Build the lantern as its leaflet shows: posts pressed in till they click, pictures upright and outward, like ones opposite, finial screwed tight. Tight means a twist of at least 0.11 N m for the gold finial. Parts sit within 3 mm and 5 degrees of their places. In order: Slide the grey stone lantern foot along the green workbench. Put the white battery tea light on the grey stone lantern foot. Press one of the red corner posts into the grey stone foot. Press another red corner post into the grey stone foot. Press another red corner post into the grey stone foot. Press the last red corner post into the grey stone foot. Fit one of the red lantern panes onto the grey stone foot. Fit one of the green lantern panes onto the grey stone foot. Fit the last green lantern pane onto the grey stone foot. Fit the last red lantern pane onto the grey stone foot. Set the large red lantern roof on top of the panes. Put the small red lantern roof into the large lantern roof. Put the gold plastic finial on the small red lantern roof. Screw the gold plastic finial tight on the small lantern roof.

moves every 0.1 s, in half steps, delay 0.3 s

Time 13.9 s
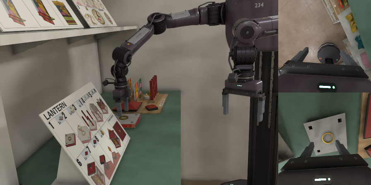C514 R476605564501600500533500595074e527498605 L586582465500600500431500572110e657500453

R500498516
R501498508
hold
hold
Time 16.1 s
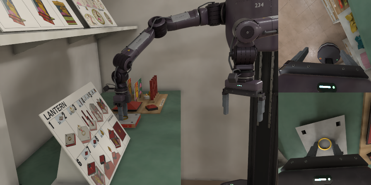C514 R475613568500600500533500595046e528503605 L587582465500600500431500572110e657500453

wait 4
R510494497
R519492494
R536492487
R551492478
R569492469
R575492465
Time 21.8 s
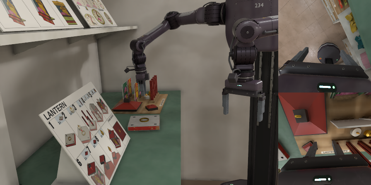C514 R503601640507600498519500598051e558495667 L587582465500600500431500572110e657501453

R511502586500496498500e509498505
R509504572500496498500
R503508551
R504512529500498500500
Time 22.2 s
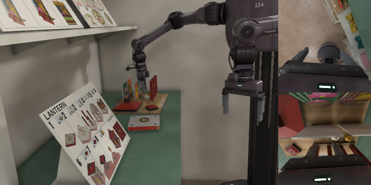C514 R505602664510600498516500599051e563495670 L587582465500600500431500572110e657500453

R504514513
R503514504
R504510501
hold
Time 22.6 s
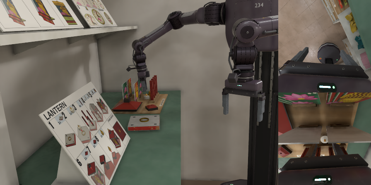C514 R505605670510599498514500599051e562495670 L586582465500600500431500572110e657500453

hold
hold
hold
R502498498
R503498496
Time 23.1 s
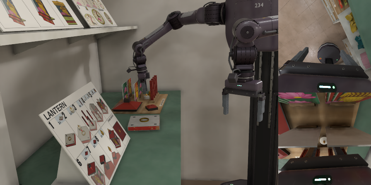C514 R506606670510599498514500599051e561495669 L587582465500600500431500572110e657500453

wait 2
R502500500
R504512499
R508524497
R508530497e476494485
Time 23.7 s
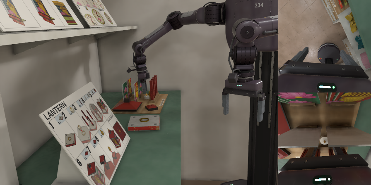C514 R505606669510599498514500599051e561495669 L587582465500600500431500572110e657500453

R508530497e472490482
R506524499
R504516499
R504506501
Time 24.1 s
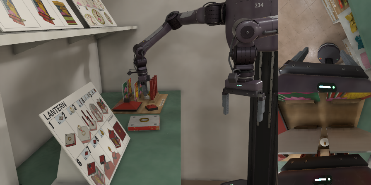C514 R506612669510599498514500599051e557494666 L587582465500600500431500572110e657500453

hold
R502498500
R502498498500498500460
R502498498500498500460
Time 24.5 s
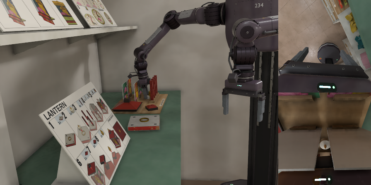C514 R507615669510599498514500599051e555494665 L586582465500600500431500572110e657501453

R502498500500500500460
hold
hold
R502496498500500500460
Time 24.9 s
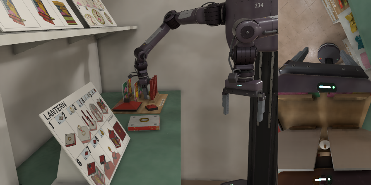C514 R507615669510599498514500599051e555494665 L587582465500600500431500572110e657501453

R502496498500500500490
R502498498500500500490
R502498500500500500490
hold
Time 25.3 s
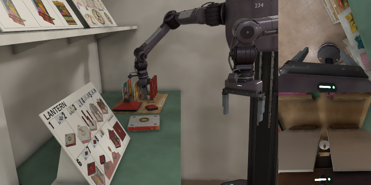C514 R507615669511599498514500599036e555494665 L587582465500600500431500572110e657501453

hold
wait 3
R502480498
R501462496
R498450484500502500500e513486512
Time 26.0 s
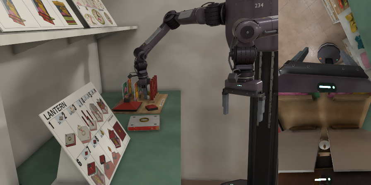C514 R507615669511599498514500599036e555494665 L587582465500600500431500572110e657501453

R493444465
R488448438500502500500
R485456413500504500500
R491470400500504498500
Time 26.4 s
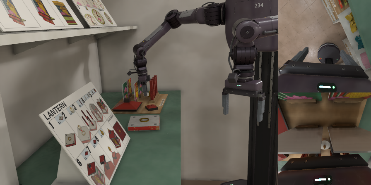C514 R506607666510599498515500599036e559492668 L587582465500600500431500572110e657500453

R496484393
R498494389500502498500
R500500389
R500502389498502500500
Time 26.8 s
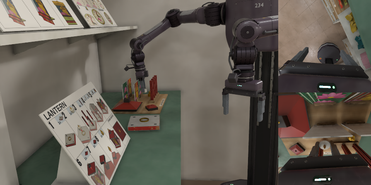C514 R502599644511599498517500599036e556492666 L586582465500600500431500572110e657500453

R502504389
R502504389
R500504391
R502502391500502500500
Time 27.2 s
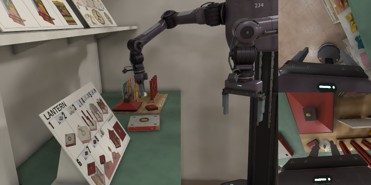C514 R502600622511599497518500598036e547494658 L586582465500600500431500572110e657500453

R504502392e457506432
R502502391e458504424
R500500391e459506416
R502504393e465508413
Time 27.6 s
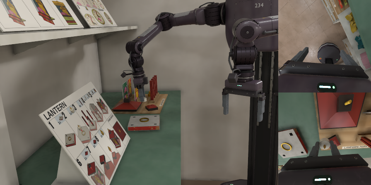C514 R502601598512599497519500598036e538497645 L586582465500600500431500572110e657500453

R499504397
R500506411
R503508428
R505508446
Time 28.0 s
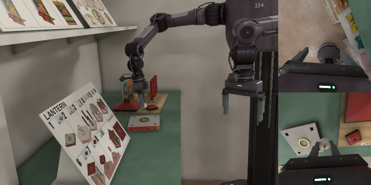C514 R501602574512599498519500598036e530498627 L586582465500600500431500572110e657500453

R503506458500502502500
R504506472
R504508482
R503510492
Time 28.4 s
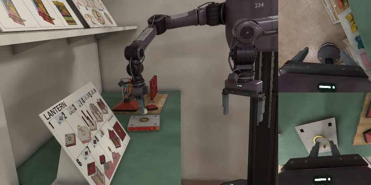C514 R501604559512599498519500598036e528500616 L586582465500600500431500572110e657500453

R502510498
R502508500
R504504501
R504502501
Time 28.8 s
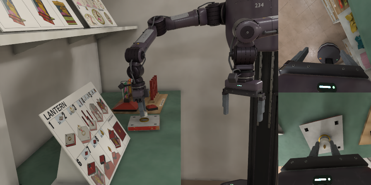C514 R501607556511599497520500598036e528502613 L587582465500600500431500572110e657500453

hold
hold
hold
hold
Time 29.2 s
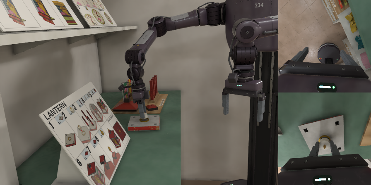C514 R501608556511599497520500598036e528502613 L587582465500600500431500572110e657500453

hold
R504498503
hold
R502498502
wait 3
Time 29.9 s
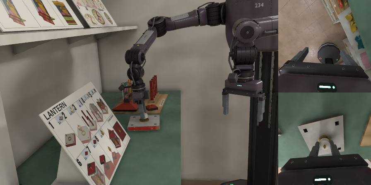C514 R501608556511599497520500598036e528502613 L587582465500600500431500572110e657500453

R504500499
R506502499
R504506499
R504508501
R504508501
R502508500
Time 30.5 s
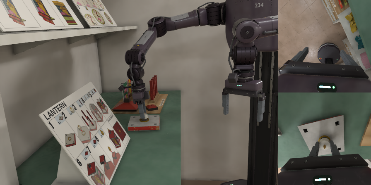C514 R501609556511599497520500598036e528503613 L587582465500600500431500572110e657500453

R502508500
R502506500
R504504501
R504498501
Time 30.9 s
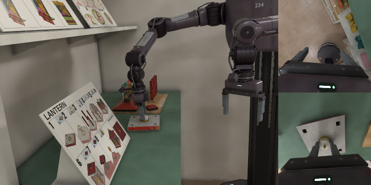C514 R501611556511599497520500598036e528504612 L587582465500600500431500572110e657500453

hold
hold
hold
hold
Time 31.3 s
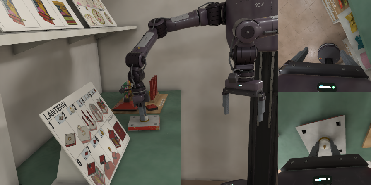C514 R501611556511599497520500598036e528504612 L587582465500600500431500572110e657500453

hold
R502498500500500500515
R502498500500500500514
hold
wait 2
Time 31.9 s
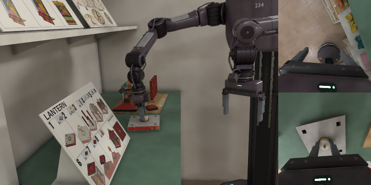C514 R501611556511599497520500598037e528504612 L587582465500600500431500572110e657500453

hold
R504492503
R502478502
R499460506
R500444516
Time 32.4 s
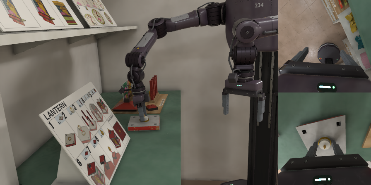C514 R501611556511599497520500598050e528504612 L587582465500600500431500572110e657500453

R504438533500502502500
R507440557501502504500
R512446578501500504500
R518454593501500504500
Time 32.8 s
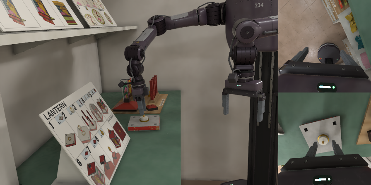C514 R501600559510599497521501598050e528499619 L586582465500600500431500572110e657500453

R523460602501502504486
R522468606501502506500
R518474607503502506500
R517476603
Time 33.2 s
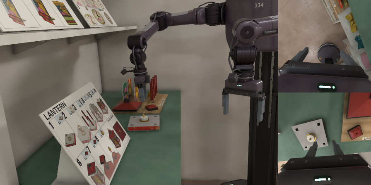C514 R504590579507600498521501598050e535495640 L587582465500600500431500572110e657500453

R517476601502500502500
R519476603502500502500
R520474606502502502500
R524474608
